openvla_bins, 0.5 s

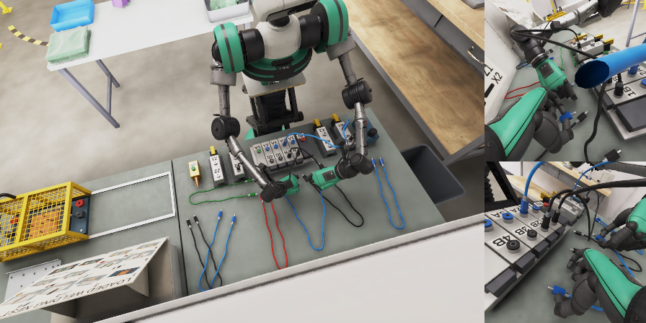R 189 102 1032, -1 25 97, 91 -40 11, 36, tips 16 11 115, 15 81 113, 7 44 74, -10 40 66, -21 39 59. L 302 68 973, -1 19 98, 93 -35 8, 2, tips 18 -34 106, 18 -58 108, 7 -45 63, -10 -43 56, -22 -41 51. Base. Camera 992, -9 -45 -89

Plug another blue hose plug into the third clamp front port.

120 132 128 129 124 117 32 129 137 128 129 120 128 128 128 128 128 128 128 128 128 128 128 128 128 128 128 128 0 128 128 128 128 128 128 128 128 128 128 128 128 128 128 128 128 128 128
